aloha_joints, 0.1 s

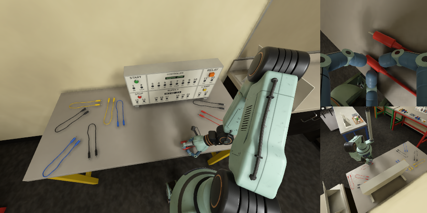R joints 32 53 140 85 37 -28, 239 10 8, 7 63 -78, -6 -77 -63, 22, tips 0 -20 133, 17 8 131, -17 6 132. Torso joints 320. Base. Head -9 54. Camera 40 199 762, 58 -9 -81, -15 -99 0
[0.550, 0.920, 2.444, 1.487, 0.644, -0.483, 0.15, 0.000, -0.020, 0.133, 0.017, 0.008, 0.131, -0.017, 0.006, 0.132, 0.320, 0.000, 0.000, 0.000, -0.151, 0.949]

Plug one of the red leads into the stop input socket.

[0.518, 0.924, 2.389, 1.321, 0.633, -0.392, 0.17, 0.000, -0.020, 0.133, 0.017, 0.011, 0.133, -0.018, 0.011, 0.133, 0.320, 0.000, 0.000, 0.000, -0.148, 0.948]
